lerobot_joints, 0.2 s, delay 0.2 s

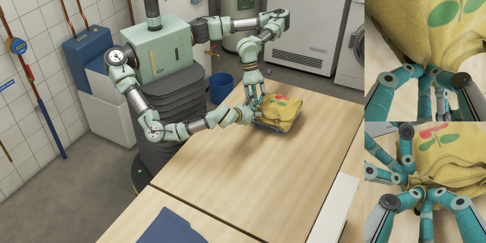R joints 58 2 -52 78 114 -82 106, 481 205 885, -20 85 -49, 83 -12 -55, 0, tips 0 -7 148, 4 7 147, -7 6 148. L joints 98 62 -95 137 97 -92 -46, 443 242 895, 43 -9 -90, 81 48 34, 1, tips 0 8 148, 8 -6 148, -6 -5 149. Torso joints 268. Base. Camera 1389 -596 1900, -68 33 -65, 51 85 -9
{"right_j1.pos": 58.0, "right_j2.pos": 1.8, "right_j3.pos": -52.3, "right_j4.pos": 78.4, "right_j5.pos": 113.6, "right_j6.pos": -81.6, "right_j7.pos": 106.3, "right_grip.pos": 0, "right_thumb_x.pos": 0.0, "right_thumb_y.pos": -6.8, "right_thumb_z.pos": 148.2, "right_index_x.pos": 3.8, "right_index_y.pos": 6.5, "right_index_z.pos": 146.9, "right_middle_x.pos": -7.1, "right_middle_y.pos": 6.3, "right_middle_z.pos": 148.1, "left_j1.pos": 97.6, "left_j2.pos": 61.6, "left_j3.pos": -95.3, "left_j4.pos": 137.4, "left_j5.pos": 96.9, "left_j6.pos": -92.0, "left_j7.pos": -46.4, "left_grip.pos": 1, "left_thumb_x.pos": 0.0, "left_thumb_y.pos": 7.6, "left_thumb_z.pos": 148.4, "left_index_x.pos": 8.3, "left_index_y.pos": -6.2, "left_index_z.pos": 148.2, "left_middle_x.pos": -6.2, "left_middle_y.pos": -5.3, "left_middle_z.pos": 148.5, "t1.pos": 268.0, "forward.pos": 0.0, "left.pos": 0.0, "turn_left.pos": 0.0}

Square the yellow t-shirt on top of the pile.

{"right_j1.pos": 57.9, "right_j2.pos": 1.7, "right_j3.pos": -52.2, "right_j4.pos": 78.3, "right_j5.pos": 113.6, "right_j6.pos": -81.6, "right_j7.pos": 106.1, "right_grip.pos": 3, "right_thumb_x.pos": 0.0, "right_thumb_y.pos": 8.8, "right_thumb_z.pos": 139.7, "right_index_x.pos": -9.6, "right_index_y.pos": -5.6, "right_index_z.pos": 136.4, "right_middle_x.pos": 9.1, "right_middle_y.pos": -5.3, "right_middle_z.pos": 136.9, "left_j1.pos": 97.0, "left_j2.pos": 61.7, "left_j3.pos": -95.4, "left_j4.pos": 136.7, "left_j5.pos": 97.2, "left_j6.pos": -91.4, "left_j7.pos": -47.4, "left_grip.pos": 4, "left_thumb_x.pos": 0.0, "left_thumb_y.pos": -8.9, "left_thumb_z.pos": 139.7, "left_index_x.pos": -8.3, "left_index_y.pos": 4.7, "left_index_z.pos": 136.9, "left_middle_x.pos": 11.8, "left_middle_y.pos": 7.4, "left_middle_z.pos": 135.8, "t1.pos": 267.9, "forward.pos": -0.1, "left.pos": -0.1, "turn_left.pos": 0.0}
